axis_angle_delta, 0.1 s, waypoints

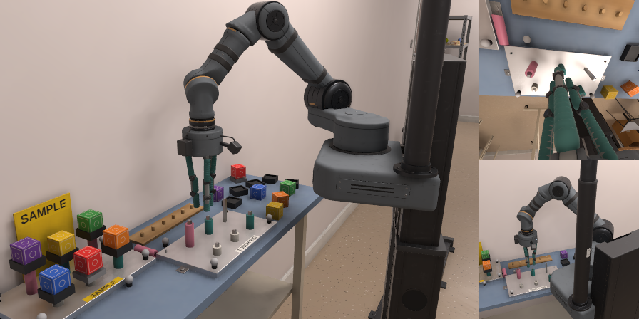R 433 144 103, -1 0 -100, 58 -82 0, 27. Base. Camera 46 1133 543, 27 -92 -29, -96 -28 0

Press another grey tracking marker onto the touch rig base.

position: 5.7 4.9 -1.0; rotation: 0.01 -0.06 -1.00 12.2
base: 0.0 0.0 0.0
